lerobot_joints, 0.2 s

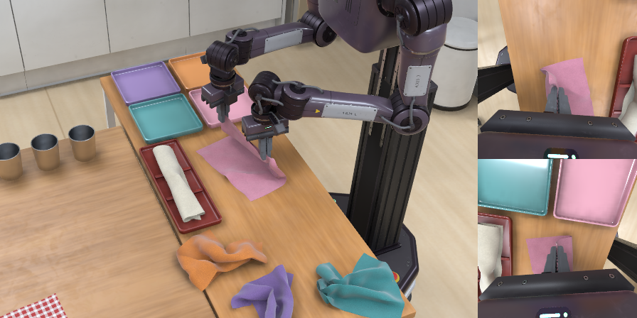R joints -8 -2 -11 108 -24 -104 -69, 381 -128 90, -4 -4 -100, -97 -22 5, 2. L joints -10 0 -24 109 -23 -105 -51, 344 59 92, -4 5 -100, 99 -13 -5, 2. Torso joints 791. Base. Camera 1023 1300 1339, -33 -67 -67, -91 42 3
{"right_j1.pos": -8.2, "right_j2.pos": -2.1, "right_j3.pos": -11.1, "right_j4.pos": 108.2, "right_j5.pos": -23.6, "right_j6.pos": -104.3, "right_j7.pos": -69.2, "right_grip.pos": 2, "left_j1.pos": -9.7, "left_j2.pos": -0.4, "left_j3.pos": -24.0, "left_j4.pos": 109.3, "left_j5.pos": -23.4, "left_j6.pos": -104.8, "left_j7.pos": -51.2, "left_grip.pos": 2, "t1.pos": 791.2, "forward.pos": 0.0, "left.pos": 0.0, "turn_left.pos": 0.0}

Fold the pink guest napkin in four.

{"right_j1.pos": -4.0, "right_j2.pos": -2.4, "right_j3.pos": -11.9, "right_j4.pos": 102.7, "right_j5.pos": -23.3, "right_j6.pos": -104.9, "right_j7.pos": -68.8, "right_grip.pos": 0, "left_j1.pos": -7.0, "left_j2.pos": -1.0, "left_j3.pos": -23.3, "left_j4.pos": 105.4, "left_j5.pos": -22.5, "left_j6.pos": -104.9, "left_j7.pos": -50.5, "left_grip.pos": 3, "t1.pos": 791.2, "forward.pos": -0.1, "left.pos": -0.1, "turn_left.pos": 0.0}
